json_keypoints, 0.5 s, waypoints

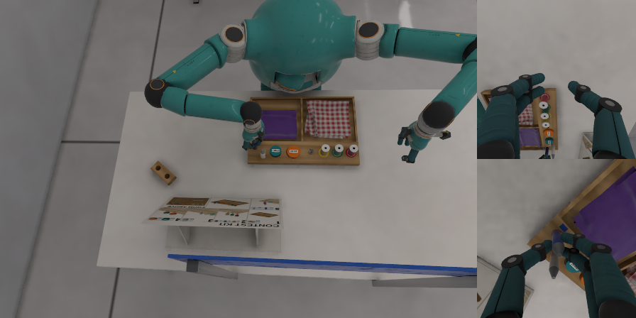R 383 -155 69, 0 0 -100, -77 64 0, 7, tips 0 -13 145, 12 14 147, -12 8 147. L 451 341 174, 0 0 -100, 100 -8 0, 36, tips 0 27 146, 12 -26 147, -12 -27 146. Base. Camera 884 -85 1216, -35 -10 -93, -5 99 -9
{"right": {"points": [383.6, -155.0, 189.1, 393.8, -163.9, 69.1, 373.1, -146.5, 69.1], "thumb": [0.0, -13.2, 145.2], "index": [11.5, 14.0, 146.6], "middle": [-11.5, 7.7, 146.7]}, "left": {"points": [450.1, 341.0, 294.4, 478.6, 338.9, 174.5, 422.5, 343.6, 174.3], "thumb": [0.0, 27.1, 145.8], "index": [11.5, -26.0, 146.6], "middle": [-11.5, -26.6, 146.2]}, "base": [0.0, 0.0, 0.000]}

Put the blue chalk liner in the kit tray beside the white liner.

{"right": {"points": [383.5, -155.6, 181.8, 391.0, -162.2, 61.8, 375.7, -149.3, 61.8], "thumb": [0.0, -7.1, 143.1], "index": [11.5, 6.1, 143.7], "middle": [-11.5, 4.5, 145.6]}, "left": {"points": [449.8, 340.9, 294.1, 478.5, 338.8, 174.2, 422.2, 343.6, 174.0], "thumb": [0.0, 27.2, 145.8], "index": [11.5, -26.7, 146.6], "middle": [-11.5, -26.5, 146.3]}}
